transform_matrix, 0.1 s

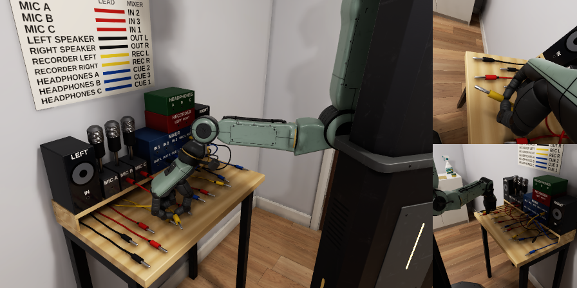R 172 402 48, -3 -12 -99, -3 99 -12, 0, tips 22 46 128, 25 66 130, 8 54 75, -14 52 67. Base. Camera -464 469 539, 88 -25 -39, -27 -96 2
matrix: -0.999 -0.027 -0.029 0.172 -0.024 0.993 -0.119 0.402 0.032 -0.119 -0.992 0.048; gripper: 0.000; thumb: 0.022 0.046 0.128; index: 0.025 0.066 0.130; middle: 0.008 0.054 0.075; ring: -0.014 0.052 0.067
base: 0.000 0.000 0.000

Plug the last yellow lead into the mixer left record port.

matrix: -0.970 0.227 -0.081 0.185 0.237 0.962 -0.139 0.407 0.047 -0.154 -0.987 0.057; thumb: 0.023 0.055 0.124; index: 0.027 0.058 0.126
